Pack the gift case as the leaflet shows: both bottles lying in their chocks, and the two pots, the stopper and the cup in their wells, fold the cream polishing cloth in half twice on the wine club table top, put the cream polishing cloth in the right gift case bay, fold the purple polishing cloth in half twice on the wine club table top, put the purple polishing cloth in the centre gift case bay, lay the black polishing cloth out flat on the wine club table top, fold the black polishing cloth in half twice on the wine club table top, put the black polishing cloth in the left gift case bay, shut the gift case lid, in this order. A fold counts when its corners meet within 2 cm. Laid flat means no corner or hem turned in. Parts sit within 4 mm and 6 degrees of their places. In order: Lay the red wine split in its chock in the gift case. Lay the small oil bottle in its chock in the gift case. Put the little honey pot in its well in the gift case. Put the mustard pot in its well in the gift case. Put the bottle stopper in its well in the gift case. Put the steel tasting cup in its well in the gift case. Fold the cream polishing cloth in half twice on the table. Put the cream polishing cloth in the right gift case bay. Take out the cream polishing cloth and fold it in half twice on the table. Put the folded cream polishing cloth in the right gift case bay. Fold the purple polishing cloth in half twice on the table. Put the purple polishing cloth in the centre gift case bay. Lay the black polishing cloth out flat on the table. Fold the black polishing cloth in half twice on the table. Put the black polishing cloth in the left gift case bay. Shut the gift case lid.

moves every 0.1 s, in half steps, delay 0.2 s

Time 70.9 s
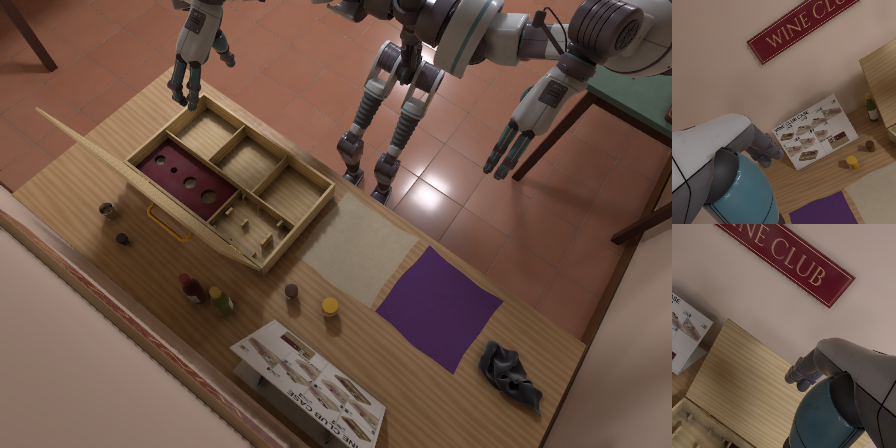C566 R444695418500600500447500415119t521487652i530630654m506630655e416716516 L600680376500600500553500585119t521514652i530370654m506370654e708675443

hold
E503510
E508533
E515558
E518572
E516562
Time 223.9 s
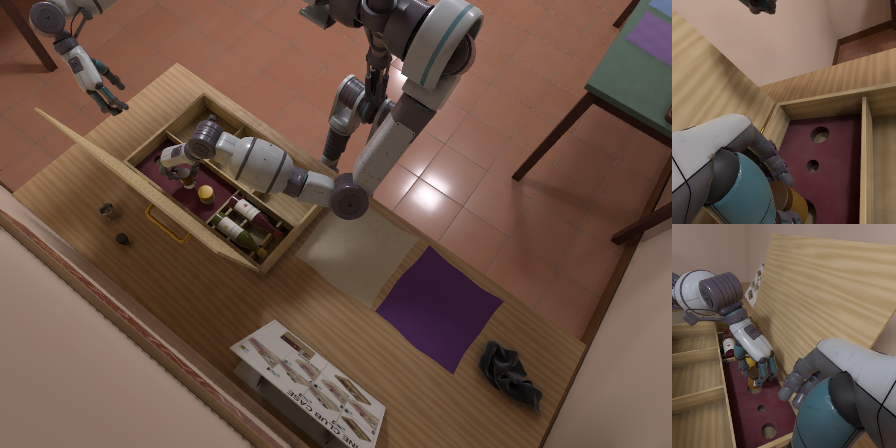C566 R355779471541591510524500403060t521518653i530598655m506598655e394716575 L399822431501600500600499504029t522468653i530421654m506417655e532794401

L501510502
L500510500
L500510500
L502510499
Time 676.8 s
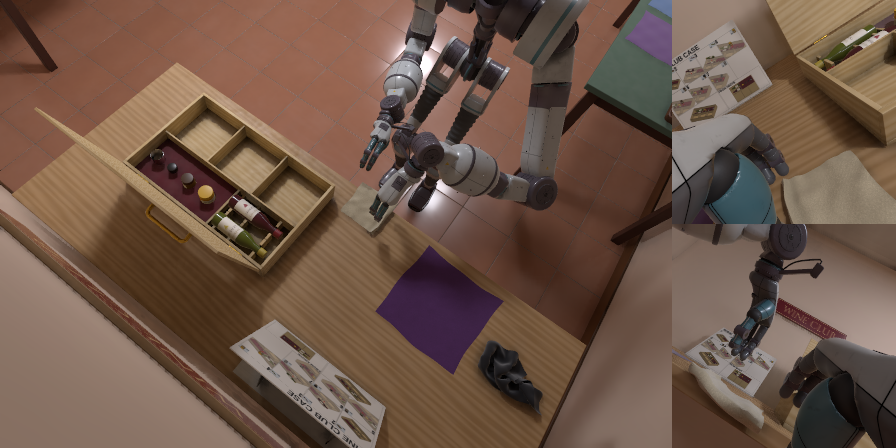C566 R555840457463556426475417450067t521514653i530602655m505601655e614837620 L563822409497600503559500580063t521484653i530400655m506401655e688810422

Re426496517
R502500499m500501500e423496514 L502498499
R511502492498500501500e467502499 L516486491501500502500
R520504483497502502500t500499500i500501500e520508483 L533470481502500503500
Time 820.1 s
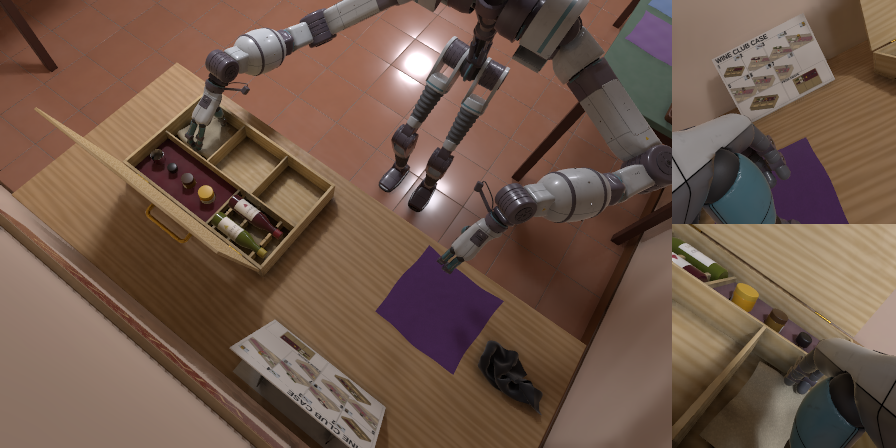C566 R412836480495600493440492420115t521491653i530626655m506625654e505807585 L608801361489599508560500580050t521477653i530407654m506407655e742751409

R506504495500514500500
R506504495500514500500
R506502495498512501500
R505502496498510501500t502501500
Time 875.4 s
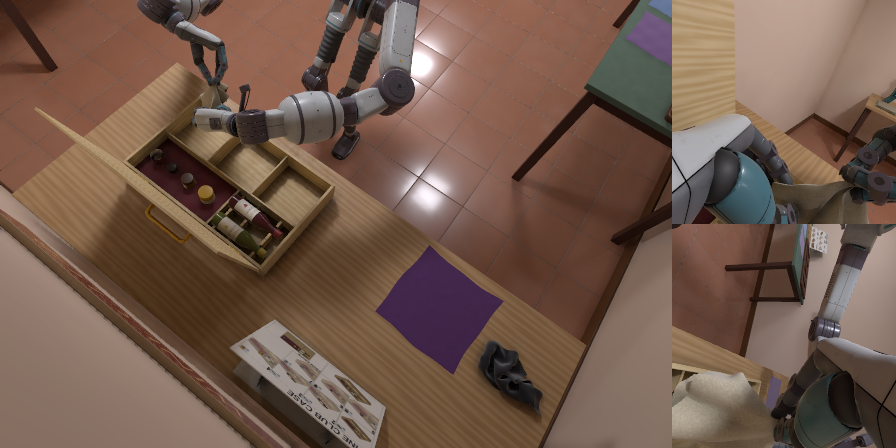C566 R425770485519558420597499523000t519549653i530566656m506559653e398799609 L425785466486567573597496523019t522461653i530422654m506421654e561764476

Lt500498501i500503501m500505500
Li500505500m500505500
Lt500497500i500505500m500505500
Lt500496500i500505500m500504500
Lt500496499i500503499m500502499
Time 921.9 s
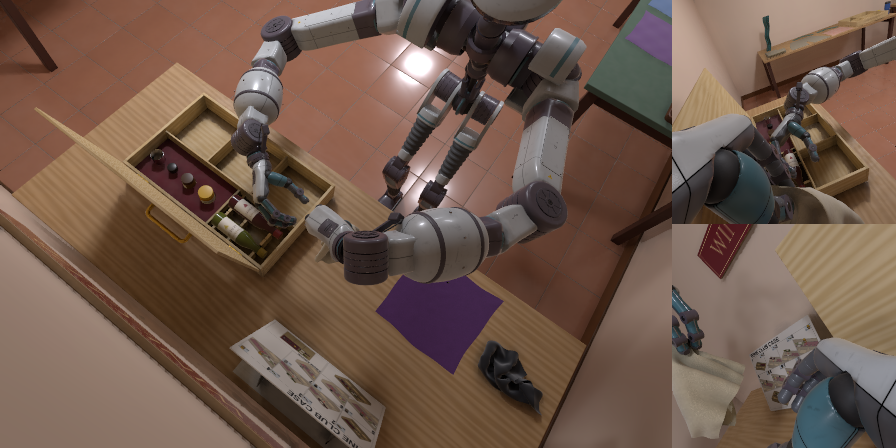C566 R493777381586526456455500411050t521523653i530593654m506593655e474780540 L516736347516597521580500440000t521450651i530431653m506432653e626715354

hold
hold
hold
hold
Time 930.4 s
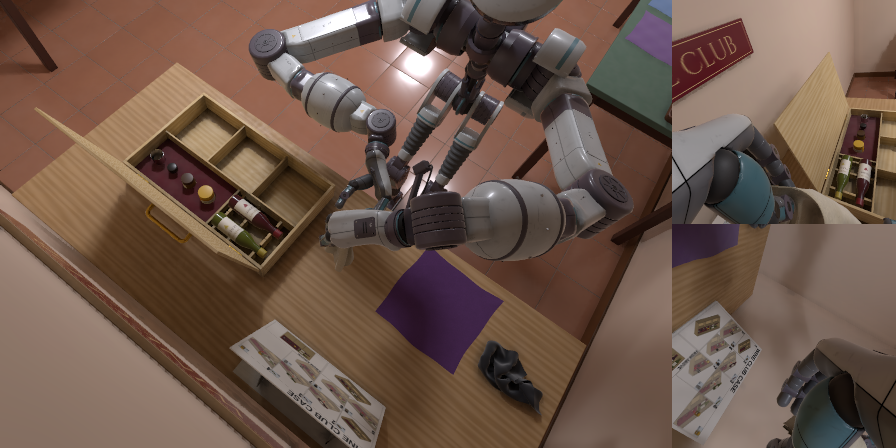C566 R528754369426506433567499426039t521528653i530588654m506588655e469761503 L520707335496597526599500514000t521450651i530431653m506432653e649696352

R496492484484496516500 L501502494500496500500
hold
R499498498498498504500
Rt500499500
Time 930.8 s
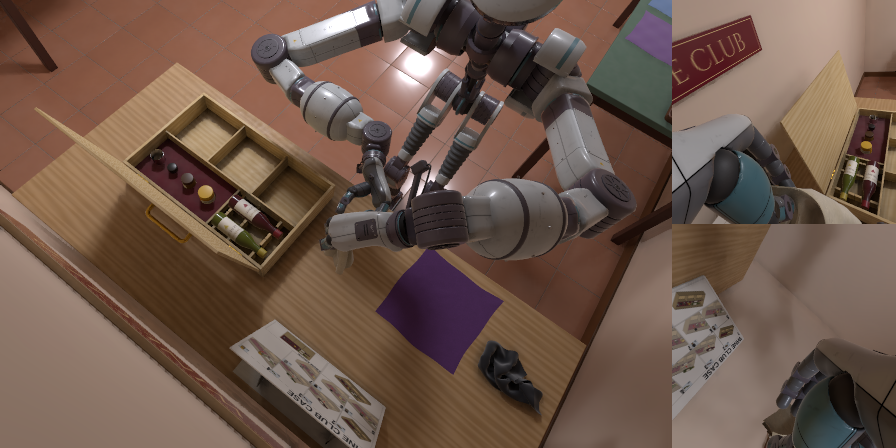C566 R527750364430484431570499429034t521532653i530585654m506586654e470766504 L520707334495597526598500519000t521450651i530431653m506432653e650696352

hold
hold
hold
hold
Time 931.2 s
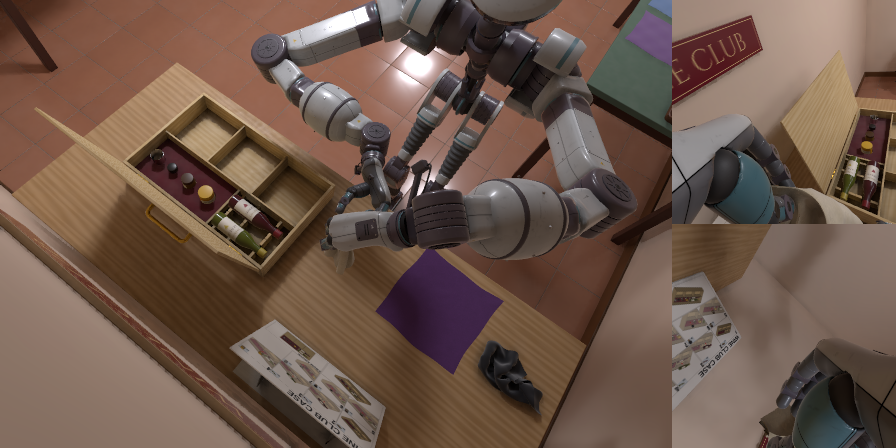C566 R527749364430482430571500429035t521530653i530585655m506586654e470766504 L520707334495597525598500519000t521450651i530431653m506432653e650696352

hold
hold
hold
hold
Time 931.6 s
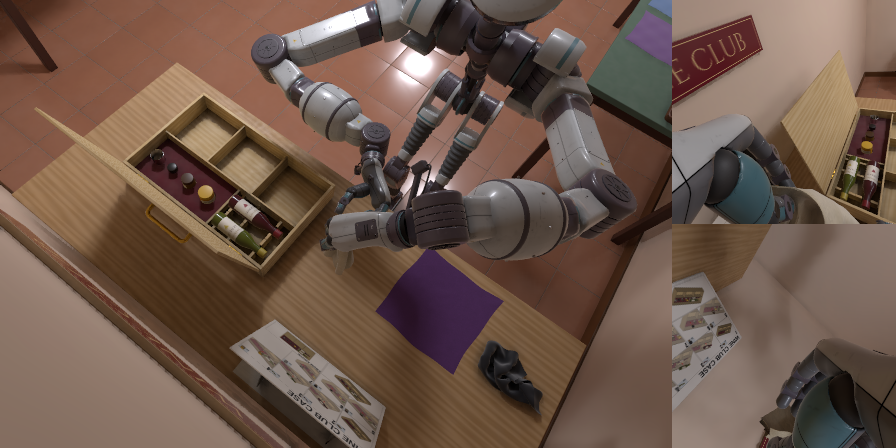C566 R527750364430482430571500429035t521530653i530585655m506586654e470766504 L520707334495597525598500519000t521450651i530431653m506432653e650696352

hold
hold
hold
hold
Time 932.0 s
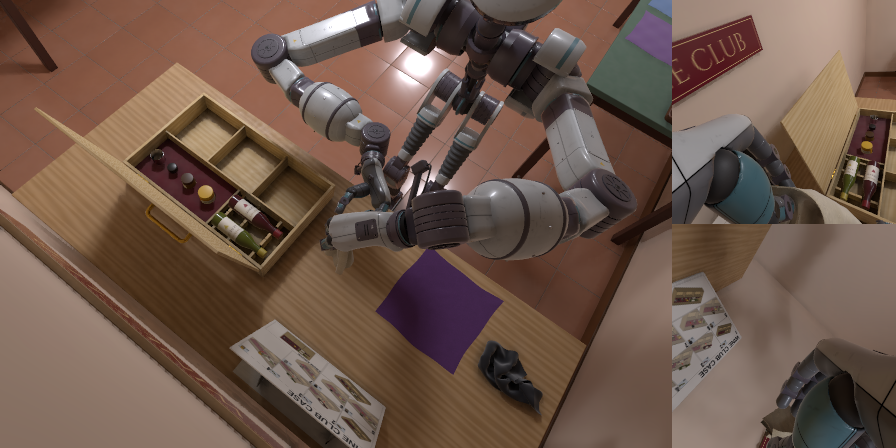C566 R527750364430483430571500429035t521530653i530585655m506586654e470766504 L520707334495597525598500519000t521450651i530431653m506432653e650696352

hold
hold
hold
hold
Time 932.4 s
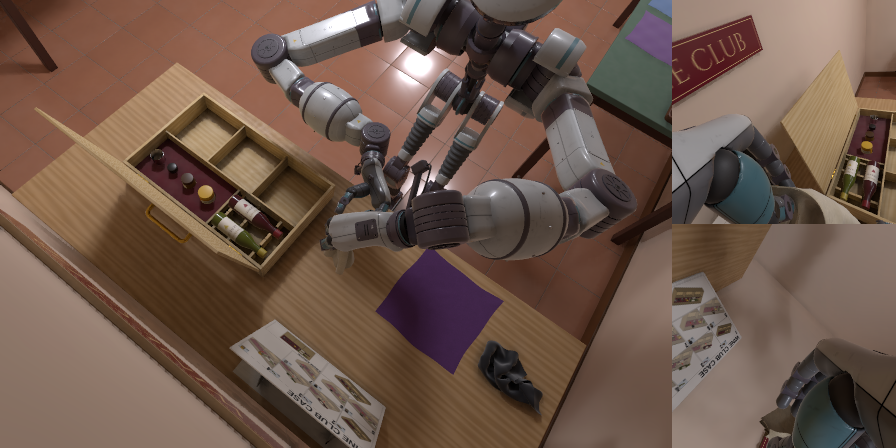C566 R527750364430483430571500429035t521530653i530585655m506586654e470766504 L520707334495597525598500519000t521450651i530431653m506432653e650696352

hold
hold
hold
hold
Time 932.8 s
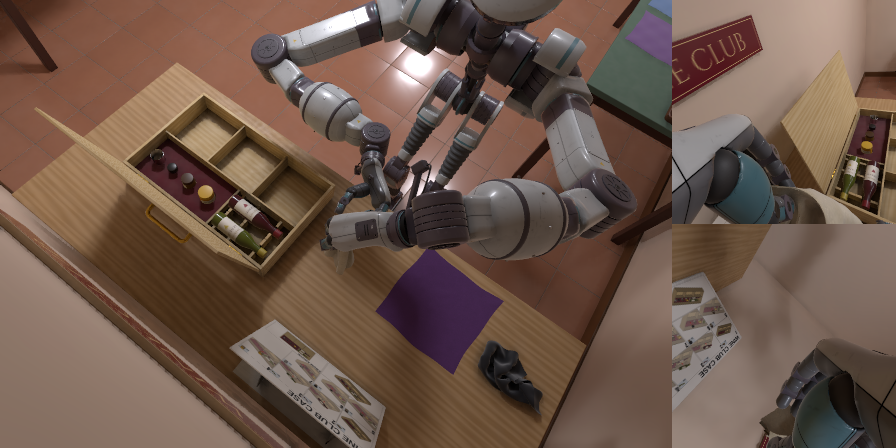C566 R527750364430483430571500429035t521530653i530585655m506586654e470766504 L520707334495597525598500519000t521450651i530431653m506432653e650696352

R496494495
R492488489
R487482485
R487480482t500501500i500498500m500498500
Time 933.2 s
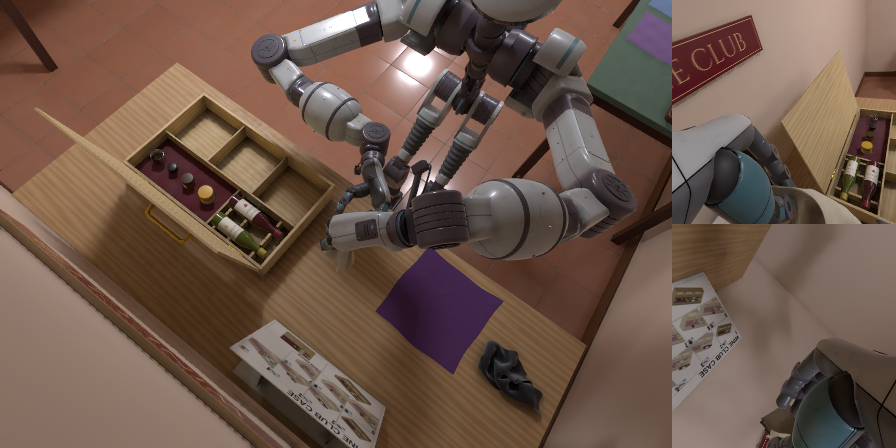C566 R527749364430483430571500429035t521530653i530585655m506586654e470766504 L520707334495597525598500519000t521450651i530431653m506432653e650696352

R485478479t500502500m500499500
R484478477t501506499i500496499m500498499
R482480478502500499500t501500500i500499500m500499500e496476491
R483484480t500503500i500498500m500498500e497478492
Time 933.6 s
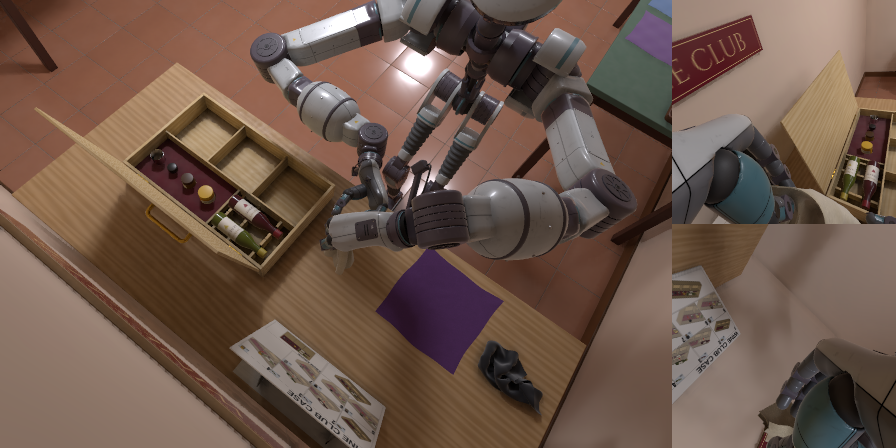C566 R524745360430482430571500429033t521531653i530584655m506585654e470763502 L520707334495597525598500519000t521450651i530431653m506432653e650696352

R484486484t500499501i500500501m500500501e496484495
R490494490500500500500t500499500e498494497
R495496496t500504499i500497499m500498499
Rt500501500i500499500m500498500
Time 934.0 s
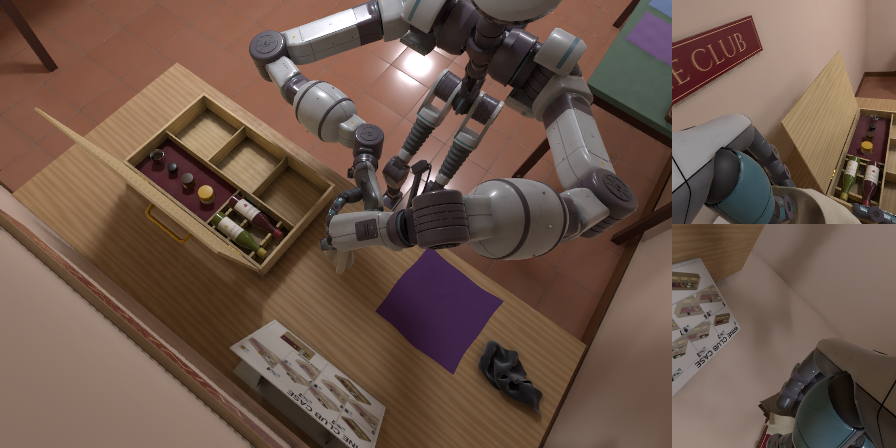C566 R521742356430483430571500429029t522534653i530582655m506583654e469759500 L520707334495597525598500519000t521450651i530431653m506432653e650695352

Rt500503500i500497500 L500498500
Rt500505499i500496499m500499500
Rt500501500i500498500m500498500
Rt500499500m500499500
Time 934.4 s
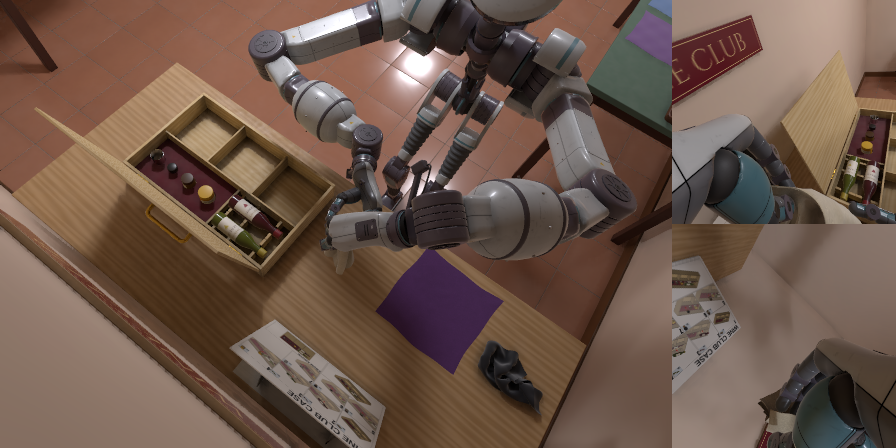C566 R520741355430483430571500429026t522535653i529581655m506582655e469759500 L520707334495597525598500519000t521450651i530431653m506432653e650696352

Rt500501500i500498500m500499500
Rt500499501i500499500m500499500
Rm500499500
Rt500503500i500498500m500498500
Rt500501500i501500500
Rt500502500i500499500
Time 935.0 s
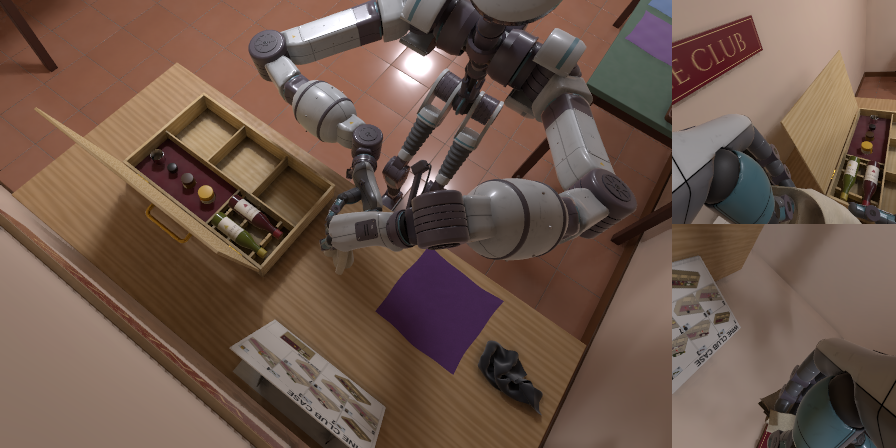C566 R520741356430483430571500429020t522538653i529576654m506579654e469759500 L520707334495597525598500519000t521450651i530431653m506432653e650696352

Rt500505499i500497499m500498499
Rt499503500i500497500m500497500
Rt499504500m500495500
hold
Rt500503500i500499500m500499500
Rt500501500m500499500
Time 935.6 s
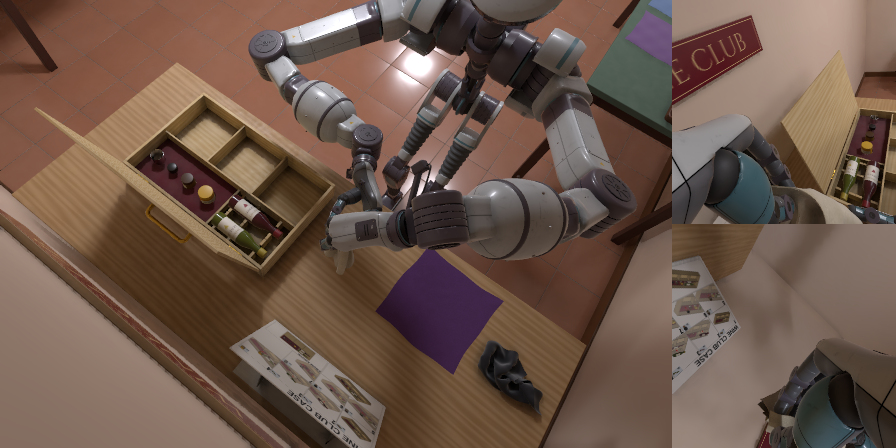C566 R520741355430483430571500429013t521541653i530574654m506576654e469759500 L520707334495597525598500519000t521450651i530431653m506432653e650696352

Rt500503500i500496500m500496500
Ri500499500m500499500
Rt501507498i500496499m500498499
Rt500502500i500499500m500498500
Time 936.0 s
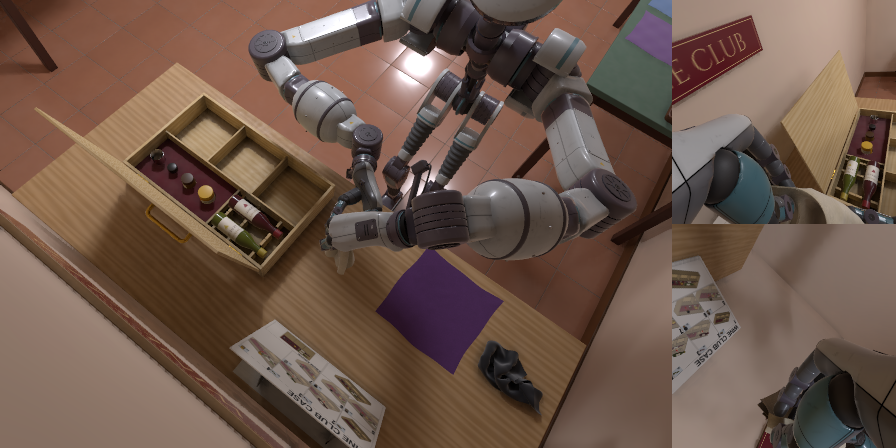C566 R520741355430483430571500429007t521544653i530572654m506572654e469759500 L520707334495597525598500519000t521450651i530431653m506432653e650696352

Rt500503500i500496500m500496500
hold
Rt500503500i500496500m500495500
Rt500504500i500496500m500495500
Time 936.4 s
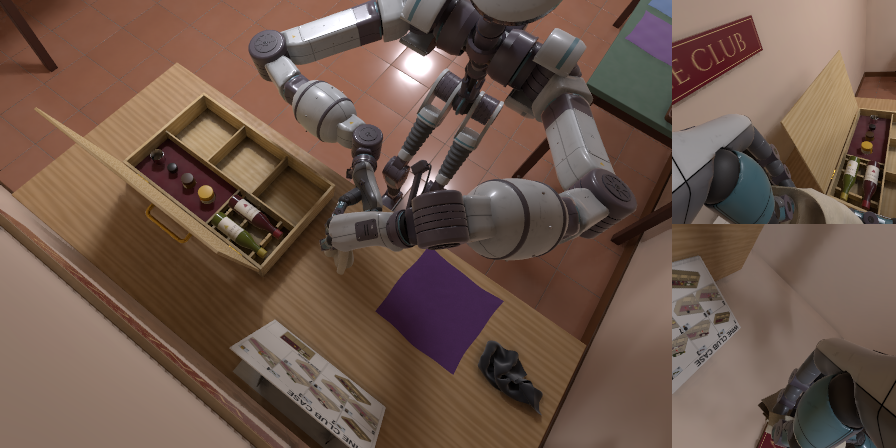C566 R520741355430483430571500429001t522548653i530569654m506569654e469759500 L520707334495597525598500519000t521450651i530431653m506432653e650696352

Ri500495500m500495500
Rt500505500i500494500m500495500
Rt500503499i500494499m500497499
Rt501509498i499494498m500497499
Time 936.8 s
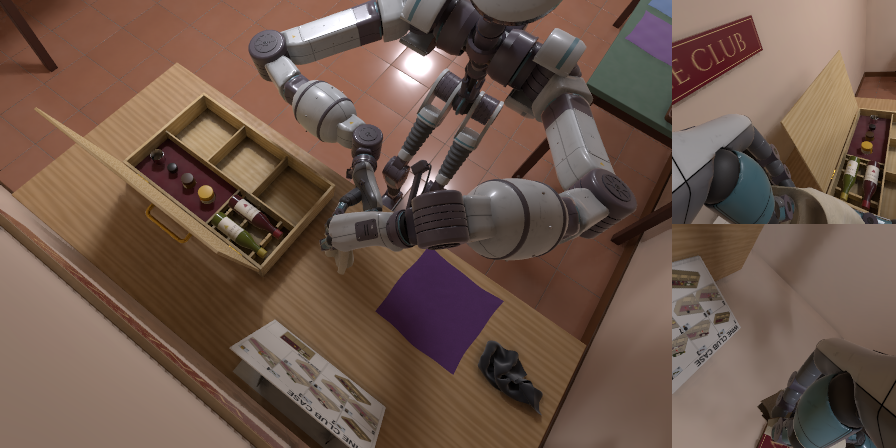C566 R520741355430483430571500429000t521548654i530567656m506566655e469759500 L520707334495597525598500519000t521450651i530431653m506432653e650696352

Rt501515495i499491496m500495497
Rt501518494i499490496m500494497
hold
Rm501494497
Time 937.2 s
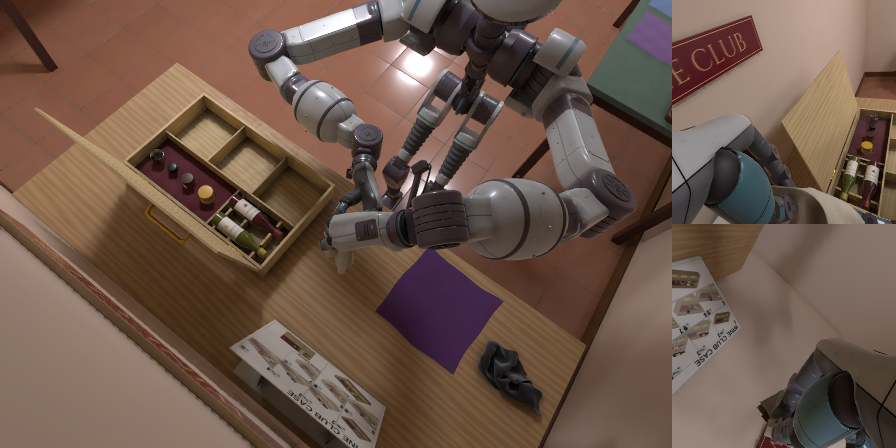C566 R520741355430483430571500429000t521548654i530566655m505565655e469759500 L520707334495597525598500519000t521450651i530431653m506432653e650696352

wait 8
R502496503505500494500 L500506500
R506488508511500487500 L500512500503498500500
R509480513517502483500 L500518497506498501500
R512480513522502479500 L502522496507500503500
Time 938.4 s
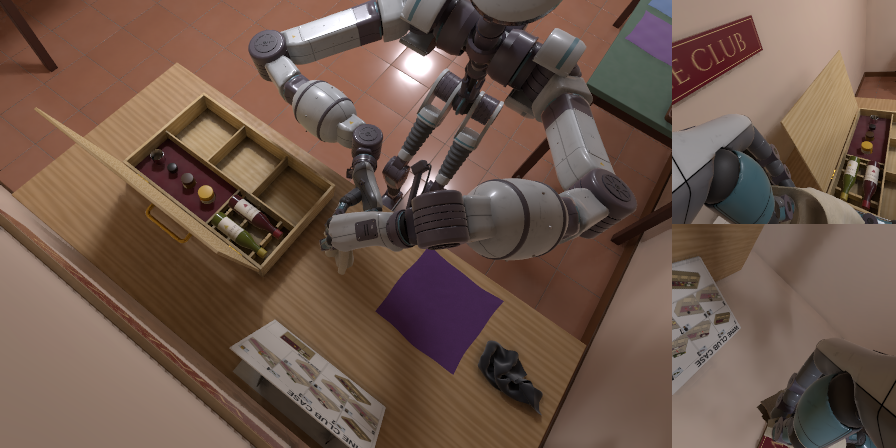C566 R520741356430485430571500429000t521549654i530565655m506565655e469758500 L520707334495597525598500519000t521450651i530431653m506432653e650696352

R513478515522502476500 L502524496507500503500
R512478516524502475500 L502524496506500501500
R510476517524502475500e494440492 L502522499506500501500
R510476517524502475500e494440492 L502522499506500501500
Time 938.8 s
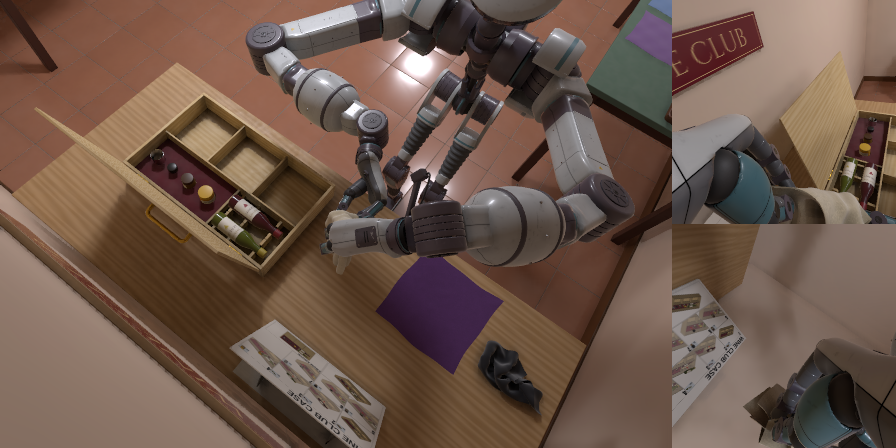C566 R522738358429504430570500428000t521549654i530565655m506565655e467749498 L520711333494595529598501520000t521450651i530431653m506432653e651699350

R509478516524502475500 L504522499507500503500
R509480516524502475500 L506526498508500501500
R508478511522502476500 L506522498508500501500
R508478511524502475500 L504522499506500501500e508510497
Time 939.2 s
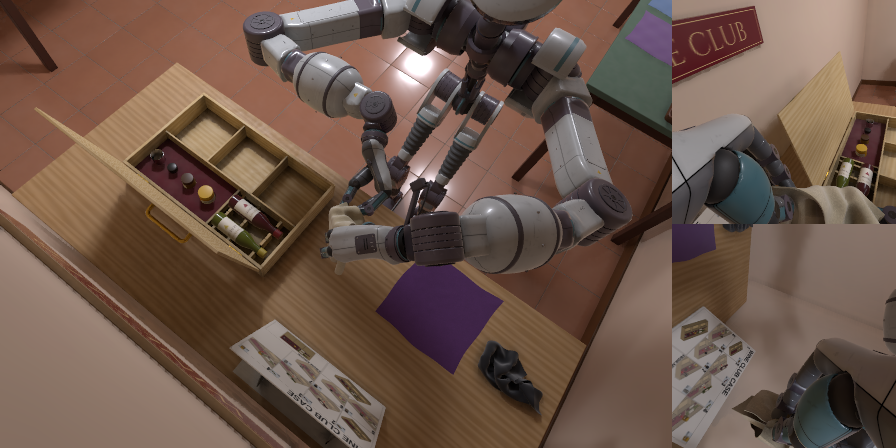C566 R524735362430527434569500428000t521548654i530565655m506565655e466738497 L521716333493594533598500520000t521450651i530431653m506432653e652703349

R507480510523502474500 L504524499506500501500
R504476509521504475500 L504522499507500503500
R505484506521506475500 L504528499508500501500
R502480503521506475500 L503522498508500501500
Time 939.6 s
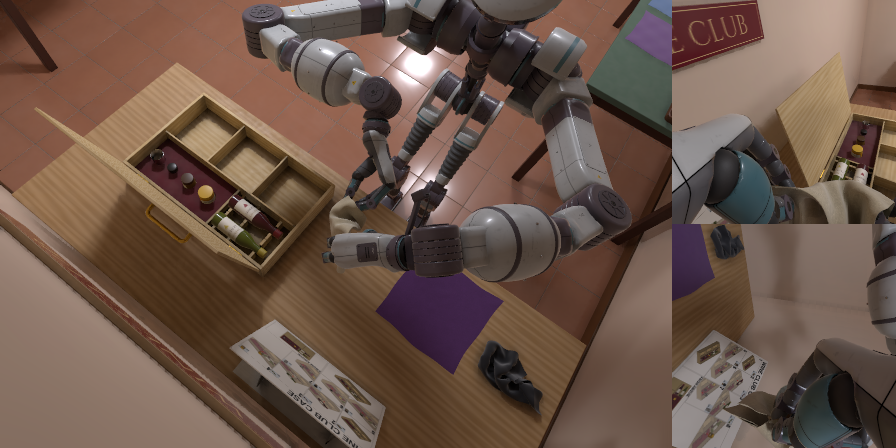C566 R526731365436549440568500427000t521548654i530565655m506565655e467729495 L522720333492592538598500520000t521450651i530431653m506432653e654706349

R504480502521506475500 L505522496508500501500
R502482503521506475500 L506522498508500501500
R502480503521506475500 L506522501506500501500
R500480503520506473500 L506522501506500501500
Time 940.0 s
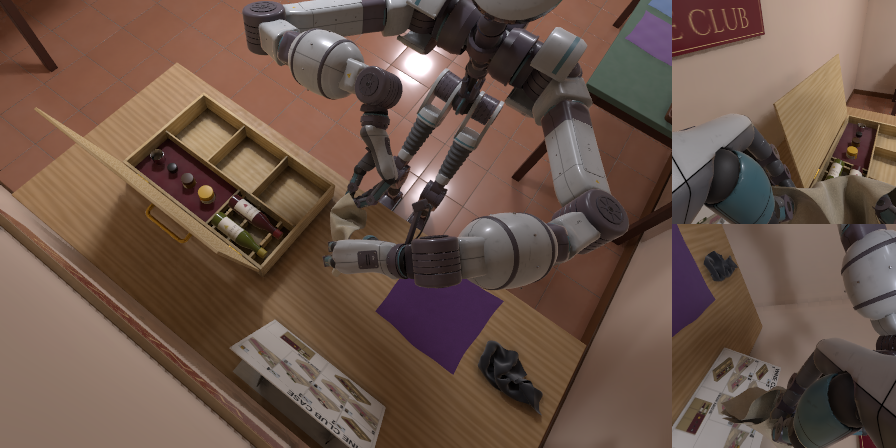C566 R527728367445568452565499424000t521549654i530565655m506565655e468725492 L523725333491590543598500520000t521450651i530431653m506432653e656711348

R500484503520508473500 L504520502508500501500
R500484503520508476500e506482484 L506522501508500501500
R501482502520506476500e507480483 L506524498508500501500e510512497
R501484502520506476500 L508524497507500503500e510510497
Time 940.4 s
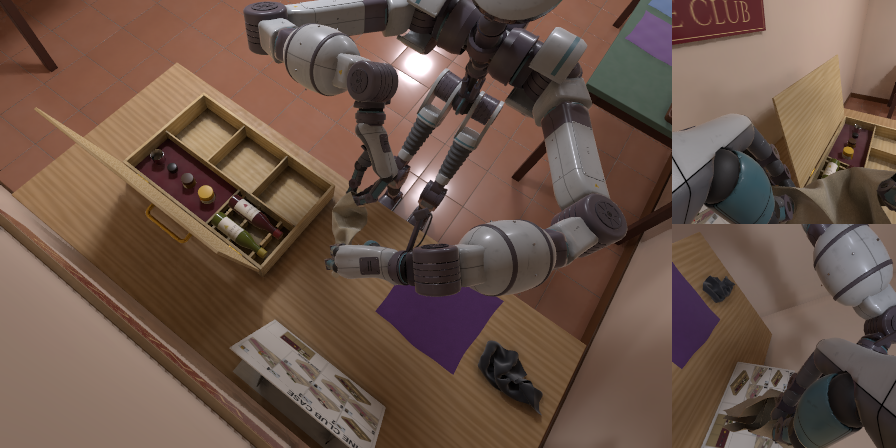C566 R528725368457583465561499421000t521549654i530565655m506565655e469721488 L524729334490588547598500520000t521450651i530431653m506432653e657715347

R501484502516504481500 L504512499506500501500e510508500
R501494502511504487500 L504514502
R498498501505502494500 L501508502503500500500
hold
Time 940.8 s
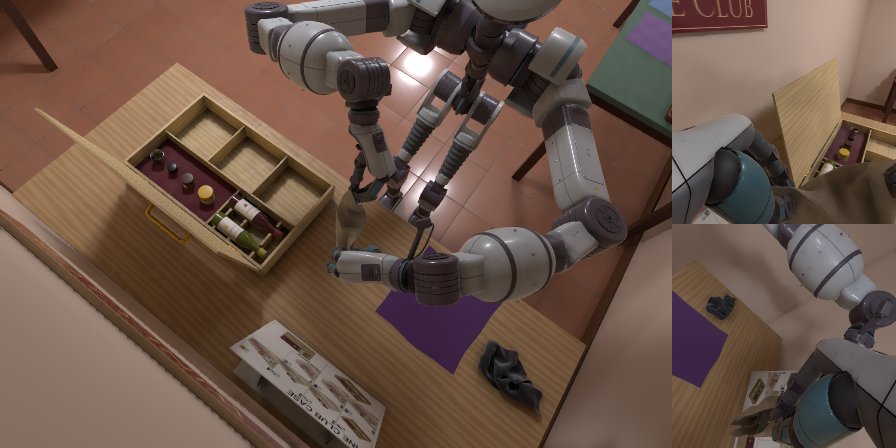C566 R529722369470593478558500419000t521549654i530565655m506565655e470718485 L525733333489585551598500520000t521450651i530431653m506432653e659717347

L498500501500500500500
hold
hold
hold
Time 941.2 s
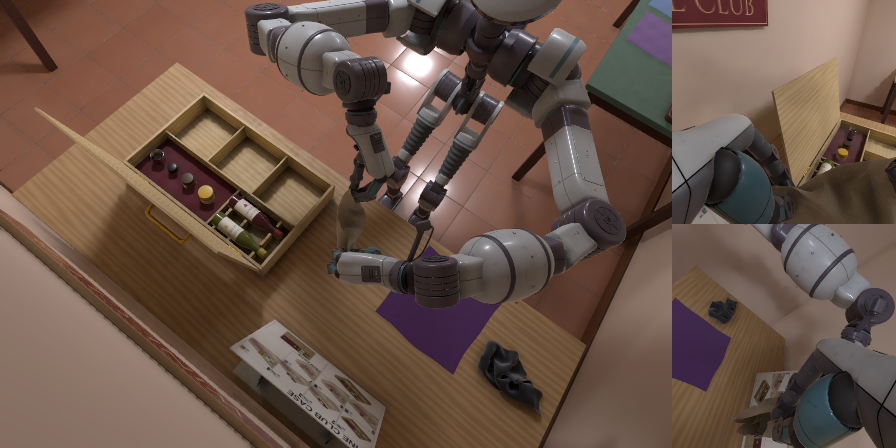C566 R529722369472594480557500418000t521549654i530565655m506565655e471718484 L525735334489585552598500520000t521450651i530431653m506432653e659718346

hold
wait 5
L505510504503500500500
L512522506506500501500
R502500499 L517534510510500503500
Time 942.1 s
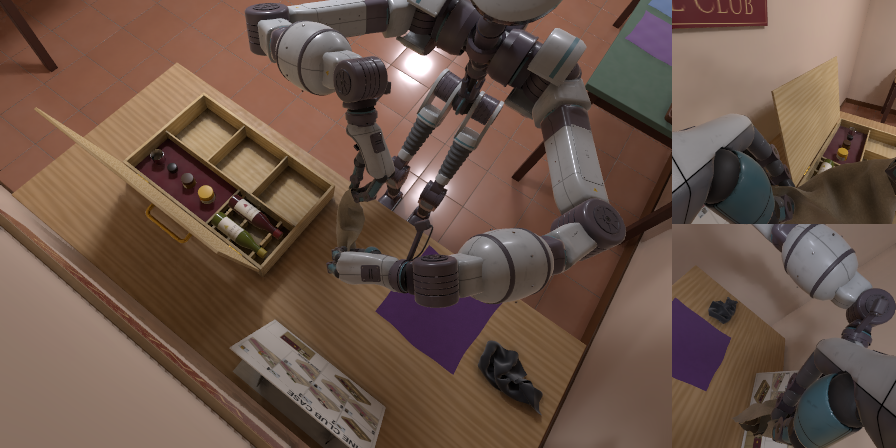C566 R529722369472594480557500418000t521549654i530565655m506565655e471718484 L525735334489585552598500520000t521450651i530431653m506432653e659718346

L521538512512500503500
L522540514514500502500
L519538513513500501500
L515530511510502500500e520520500
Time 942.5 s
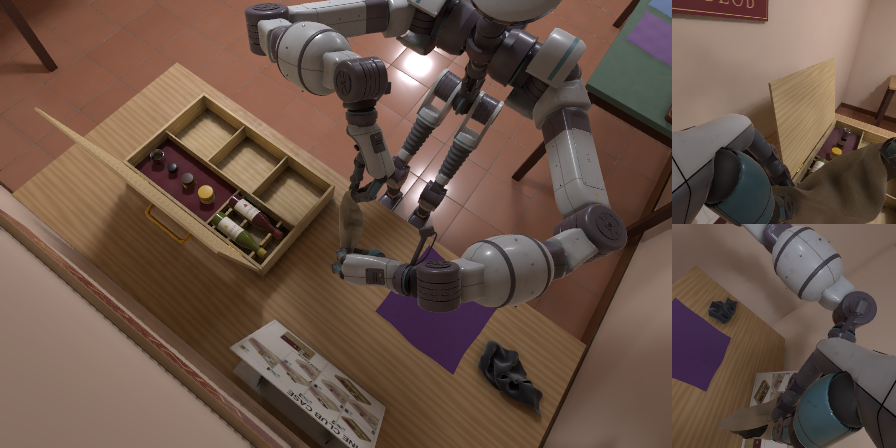C566 R529722369472594480557500418000t521549654i530565655m506565655e471718484 L528741336488581558598500520000t521450651i530431653m506432653e664724346

L510520507506502501500e514512499
L505510504t501499500i500501500m500498501e507506500
Lt501507501i500495501m500493501e503504500
Lt501512502i500491501m500491501
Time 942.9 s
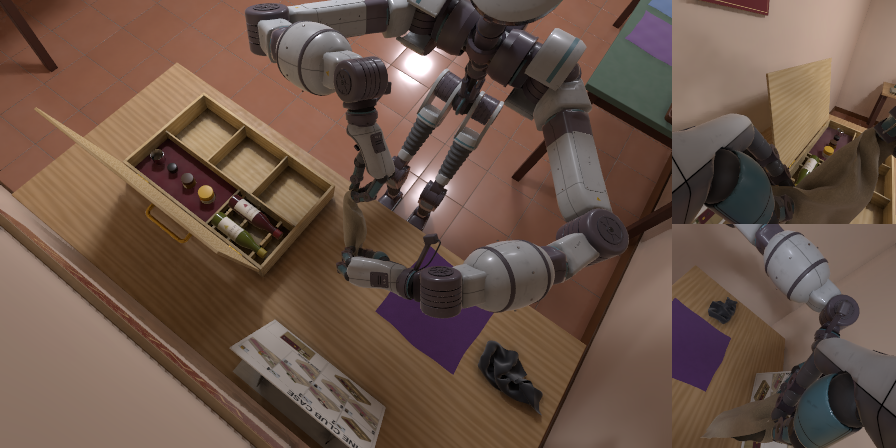C566 R529722369472594480557500418000t521549654i530565655m506565655e471718484 L531746339488577562598500519000t521450651i530431653m506432653e668728346

Lt500512502i500491501m500492501
hold
Lt500503500
L500500500
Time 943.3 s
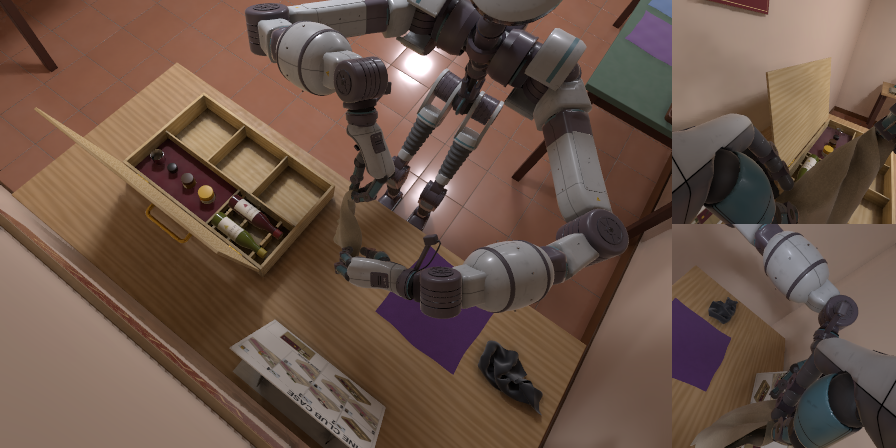C566 R529722369472594480557500418000t521549654i530565655m506565655e471718484 L531747338488577562598500519018t521461653i530423654m506423654e668729346

Lt500501500i500499500m500499500
Lt500504500i500496500m500496500
Lt500508500i500492500m500492500
Lt500509500i500491500m500491500
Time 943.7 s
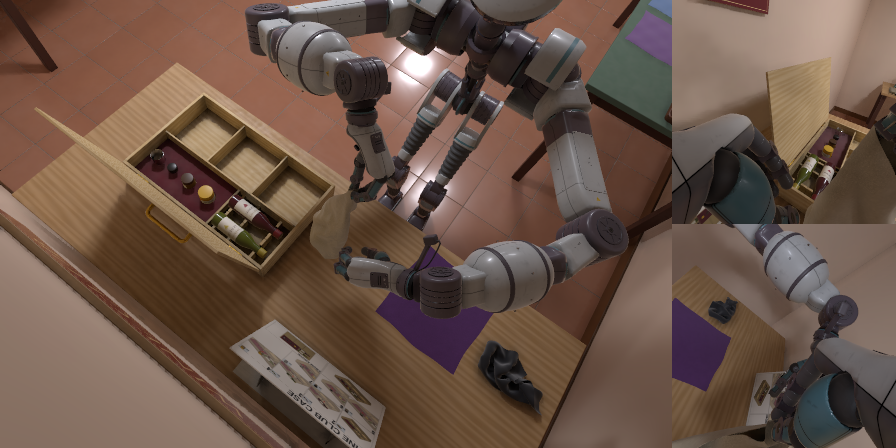C566 R529722369472594480557500418000t521549654i530565655m506565655e471718484 L531747338488577562598500519021t521463653i530421655m506421654e668729346

hold
hold
hold
hold
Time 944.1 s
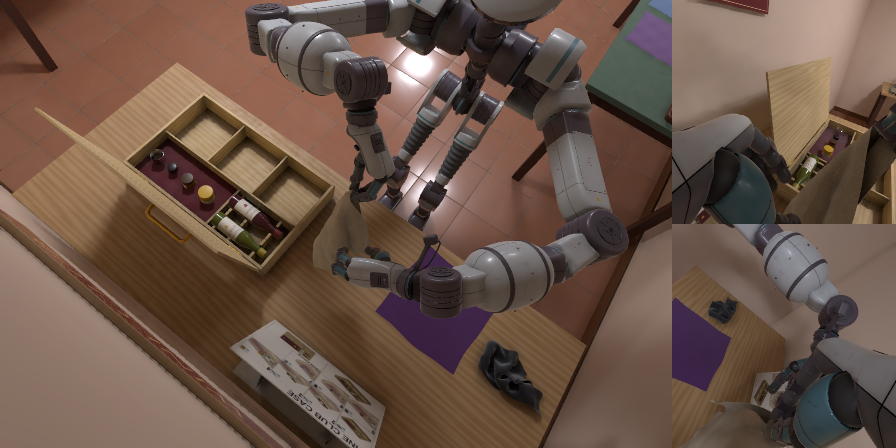C566 R529722369472594480557500418000t521549654i530565655m506565655e471718484 L531747338488577562598500519039t521471653i530412655m506412654e668729346

Lt500502500i500499500m500499500
Lt500505500i500495500m500495500
hold
hold
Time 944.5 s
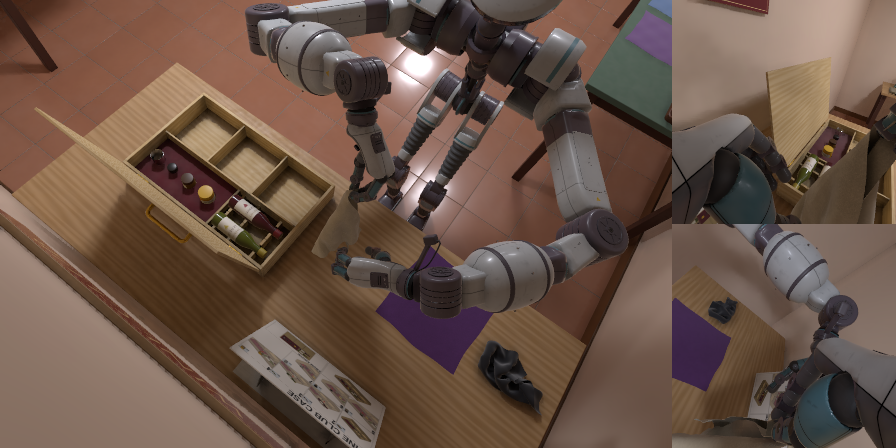C566 R529722369472594480557500418000t521549654i530565655m506565655e471718484 L531747338488577562598500519041t521473653i530411655m506411654e668729346

hold
hold
L500498497
L503492483
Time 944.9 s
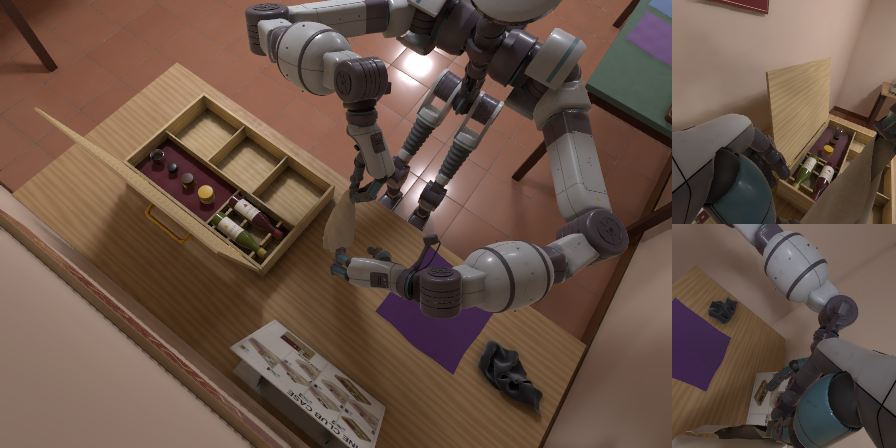C566 R529722369472594480557500418000t521549654i530565655m506565655e471718484 L531747338488577562598500519050t521477653i530407655m506407654e668729346

L505482467
L508474457
L508472457
L508472457
